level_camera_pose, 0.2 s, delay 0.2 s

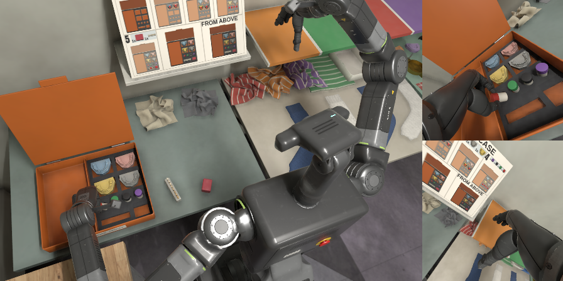R 273 595 739, 0 100 0, -34 0 94, 96, tips 15 -12 123, 21 106 124, 4 106 125, -13 107 122, -28 104 102. L -321 1031 340, 4 100 1, 34 0 -94, 10, tips 15 -28 124, 16 -62 126, 7 -45 63, -10 -42 56, -22 -42 51. Base. Camera 1901, 6 86 51, 100 -7 0
R568649435500600500466500594096t500500500i500500500m500500500r500500500l500500500 L420758335504600501534500406010t500500500i500500500m500500500r500500500l500500500 B500500500

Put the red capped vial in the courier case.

L422757334480598493534500406000t501485496i502516495l501501501
